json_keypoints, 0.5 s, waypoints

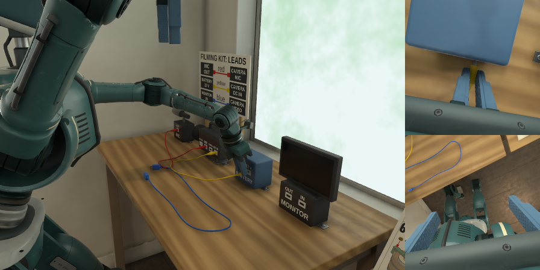R 321 -144 498, 0 0 -100, 0 -100 0, 110. L 604 105 65, 33 8 -94, 22 -98 0, 11. Base. Camera 204 -775 501, 27 91 -31, 96 -28 0
{"right": {"points": [321.4, -144.0, 618.1, 321.5, -78.9, 498.1, 321.4, -208.9, 498.0]}, "left": {"points": [564.5, 95.3, 178.0, 607.6, 89.7, 65.1, 600.9, 119.6, 65.2]}, "base": [0.0, 0.0, 0.000]}

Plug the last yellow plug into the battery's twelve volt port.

{"right": {"points": [321.6, -144.0, 618.0, 321.7, -78.9, 498.0, 321.6, -208.9, 497.9]}, "left": {"points": [578.8, 98.2, 178.1, 621.2, 97.6, 65.4, 616.8, 117.1, 65.4]}}
